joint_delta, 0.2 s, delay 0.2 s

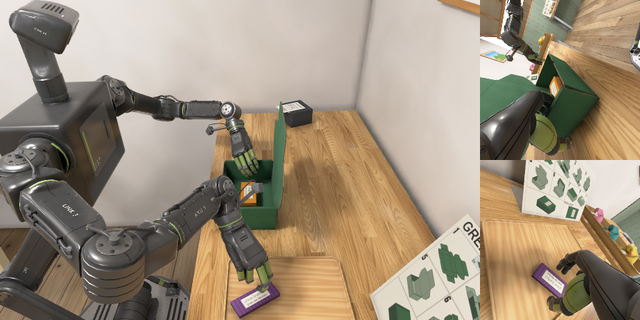R joints 85 43 -99 108 50 -97 119, 497 -241 870, 0 0 -100, 61 -79 0, 53, tips 15 13 124, 23 82 126, 6 81 125, -10 41 66, -21 39 59. L joints 27 53 -29 98 96 -62 -86, 484 234 847, 43 -15 -89, 8 99 -13, 50, tips 15 -15 125, 21 -79 125, 4 -79 126, -13 -80 122, -27 -81 110. Torso joints 395. Base. Camera 509 -769 1543, -5 84 -55, 100 3 -5

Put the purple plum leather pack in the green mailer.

R470509497467488506528503t500498500i500500500m500501500r500500500l500500501 L501501500502500499502501t500500500i500500500m500500500r500500500l500500500 T499 B500500500
